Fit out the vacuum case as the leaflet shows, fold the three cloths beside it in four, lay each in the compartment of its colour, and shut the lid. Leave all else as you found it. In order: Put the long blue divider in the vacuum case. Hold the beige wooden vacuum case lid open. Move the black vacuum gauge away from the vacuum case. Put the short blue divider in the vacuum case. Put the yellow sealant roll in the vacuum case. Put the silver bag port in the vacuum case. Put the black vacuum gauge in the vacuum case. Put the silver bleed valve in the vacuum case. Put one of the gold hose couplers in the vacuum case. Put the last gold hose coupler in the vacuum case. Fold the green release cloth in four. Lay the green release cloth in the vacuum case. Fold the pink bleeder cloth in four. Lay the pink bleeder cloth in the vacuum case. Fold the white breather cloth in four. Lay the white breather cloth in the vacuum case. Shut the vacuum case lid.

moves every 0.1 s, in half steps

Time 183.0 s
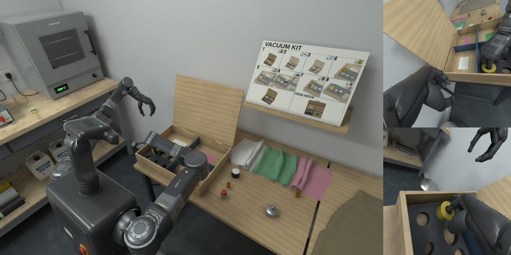C537 R434715482502600508485492599001t517536624i518559626m506545563r490543556l478542551e495661398 L417681532498599483400499502032t515477624i521430625m504430625r488430621l473428609e368653474

R500506498
R500504496e498516500
R500502496
hold
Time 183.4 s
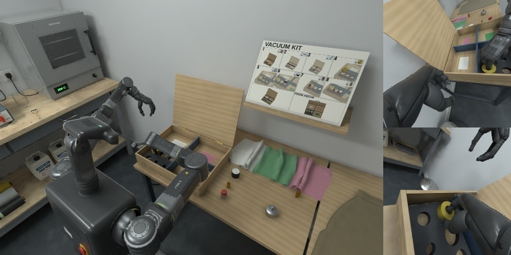C537 R434716482502600508484492598001t517536624i518559626m506545563r490543556l478542551e494663398 L417681532499599483400499502032t515477624i521430625m504430625r488430621l473428609e368653474

hold
Rt503518493
Rt501509498i500490497
Rt500499500i500501500
hold
Rt500498500i501501500
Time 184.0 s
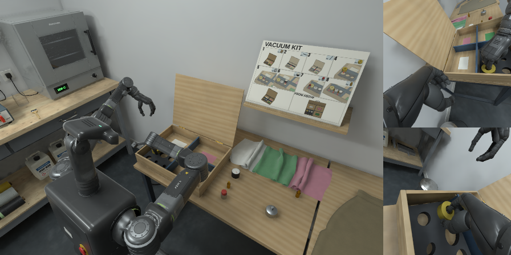C537 R434716482502600508484492598003t517536624i517562626m506545563r490543556l478542551e494663398 L417681532498599483400499502032t515477624i521430625m504430625r488430621l473428609e368653474

Rt500497500i500501499
Rt500495500i500502499
Rt499492500i499503499m500499504r500498503l500499501
Rt498490501i498503500m500498507r500498506l501498505
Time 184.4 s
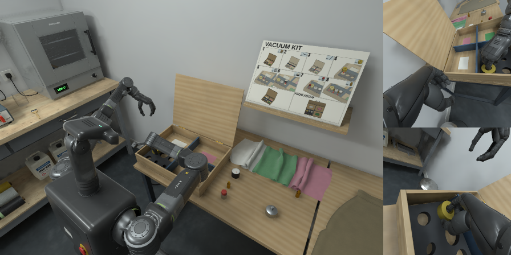C537 R434716482502600508485492598004t517535623i517565625m506544565r490541557l478541551e494663398 L417681532498599483400499502032t515477624i521430625m504430625r488430621l473428609e368653474

Rt498489501i498501500m500498507r500499505l500498504
Rt497489502m500500506r500500503l501498504
Rt497488502m500500505r500500502l500499504
Rt497488503m500500502r500500502
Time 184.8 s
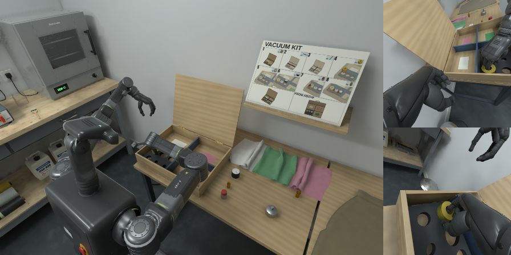C537 R434716482502600508484492598006t516533623i515565625m506543573r490541562l478539557e494663398 L417681532499599483400499502032t515477624i521430625m504430625r488430621l473428609e368653474

Rt497487503m500500502r500500502l500501503
Rt497486503r500500502l501500502
Rt497485502r500500502
R502498494r500500502
R502488494t496484502
R502476494t496483502
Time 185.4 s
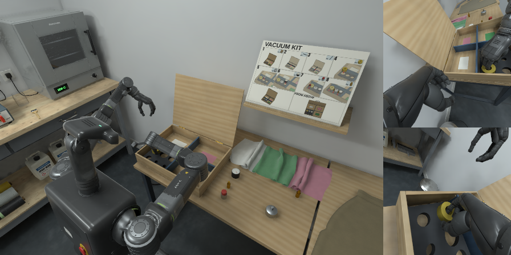C537 R434715482502600508485492598012t514527624i515565625m506543574r490541565l479539560e494663398 L417681532498599483400499502032t515477624i521430625m504430625r488430621l473428609e368653474

R502468494
R500462498t502505500
R500454500496500500500t503511499
R500444500492502502500t503511499
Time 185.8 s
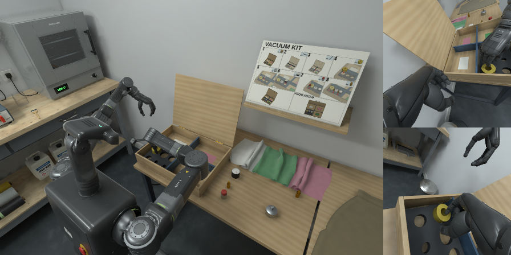C537 R434708481502600507485493599017t514522625i515565625m506543574r490541565l479539560e494659398 L417681532498599483400499502032t515477624i521430625m504430625r488430621l473428609e368653474

R500436500490502502500
R500444498490500502500e486466506
R500464496494500502500t500501500
Rt500501500
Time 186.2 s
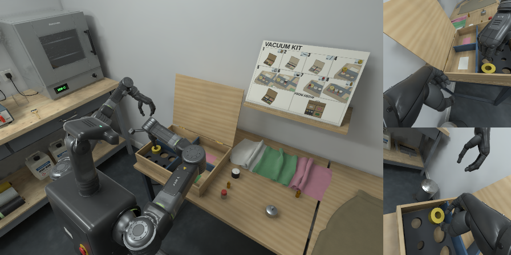C537 R434697481501600501485499599011t515528624i515565625m506543574r490541565l479539560e493653399 L417681532498599483400499502032t515477624i521430625m504430625r488430621l473428609e368653474

hold
hold
R526490488500502500500t500496500i500503500
R552484476500504500500t500491500i500509500
